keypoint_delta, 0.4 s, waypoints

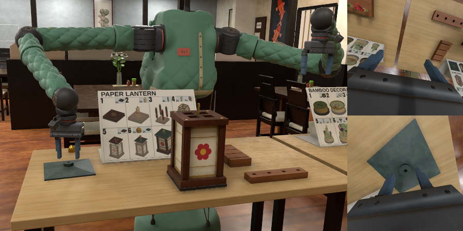R -374 417 1200, 0 100 0, -100 0 2, 55. L 583 106 1408, 0 100 0, -95 0 -30, 110. Base. Camera 473, 1 21 98, 100 -3 0

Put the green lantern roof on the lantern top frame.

R500525500495500500504499500 L500500500500500500500500500 B500500500
